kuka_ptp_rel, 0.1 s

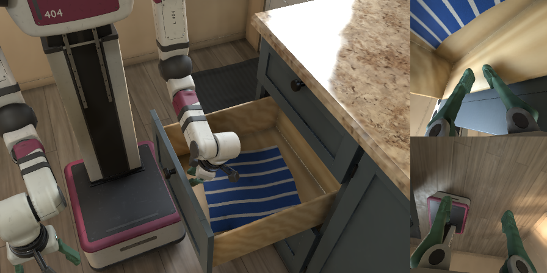R joints 26 -2 72 0 -97 8, 467 -212 694, 0 0 -100, 0 -100 0, 100. L joints 8 -1 70 17 -97 64, 289 188 585, -33 -29 -90, 86 -49 -17, 18. Torso joints 712. Camera 913 -46 1506, -61 27 -74, 39 92 1

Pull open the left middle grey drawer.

R: PTP_REL {A1 -0.02, A2 -0.01, A3 0.05, A4 -0.01, A5 -0.02, A6 -0.01}
L: PTP_REL {A1 -0.06, A2 -0.10, A3 0.21, A4 -0.10, A5 -0.13, A6 0.06}
L: GRIP(18.3)
